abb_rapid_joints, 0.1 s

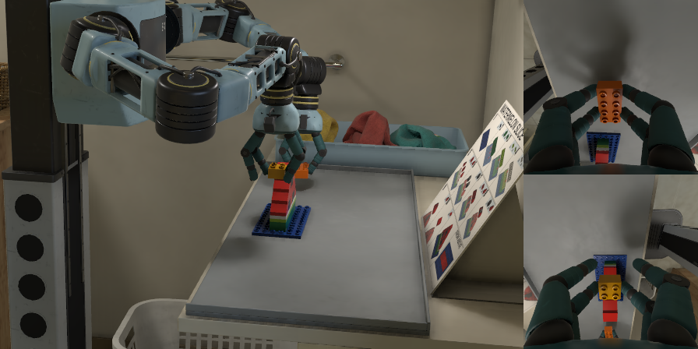R joints 73 46 -73 124 83 -96 -103, 378 -114 145, 1 7 -100, -100 2 -1, 46, tips 19 -25 131, 19 37 131, -19 19 131, -19 -22 131. L joints 93 72 -111 119 -92 68 48, 398 260 60, 0 -15 -99, 100 4 0, 24, tips 19 19 130, 19 -22 130, -19 -21 131, -19 20 130. Torso joints 683. Base. Camera 552 -1675 559, -12 96 -26, 99 13 3
T_ROB_R: MoveAbsJ [72.9,46.1,-73.3,124.3,83.0,-95.6,-102.9], vmax, fine, tool0;
T_ROB_R: g_MoveTo 46.5;
T_ROB_R: Set_thumb [18.5,-25.5,131.5];
T_ROB_R: Set_index [18.6,37.2,131.1];
T_ROB_R: Set_middle [-18.6,19.1,130.7];
T_ROB_R: Set_ring [-18.6,-21.7,130.9];
T_ROB_L: MoveAbsJ [92.9,72.4,-110.6,119.3,-92.3,67.7,48.1], vmax, fine, tool0;
T_ROB_L: g_MoveTo 24.2;
T_ROB_L: Set_thumb [19.0,18.7,129.8];
T_ROB_L: Set_index [18.6,-21.8,130.4];
T_ROB_L: Set_middle [-18.6,-21.0,130.9];
T_ROB_L: Set_ring [-18.6,19.5,130.3];
Set_torso [682.7];
Set_base [0.0,0.0,0.0];

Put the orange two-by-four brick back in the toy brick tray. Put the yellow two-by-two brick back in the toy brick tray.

T_ROB_R: g_MoveTo 46.1;
T_ROB_R: Set_thumb [18.5,-25.3,131.4];
T_ROB_R: Set_index [18.6,36.5,131.1];
T_ROB_R: Set_middle [-18.6,-21.6,104.2];
T_ROB_R: Set_ring [-18.6,20.3,105.3];
T_ROB_L: MoveAbsJ [90.1,74.2,-111.9,116.4,-94.0,64.5,43.8], vmax, fine, tool0;
T_ROB_L: g_MoveTo 9.3;
T_ROB_L: Set_thumb [18.9,-8.0,116.3];
T_ROB_L: Set_index [18.6,18.3,106.4];
T_ROB_L: Set_middle [-18.6,21.0,104.9];
T_ROB_L: Set_ring [-18.6,-20.6,106.1];
Set_base [-0.1,0.0,0.0];
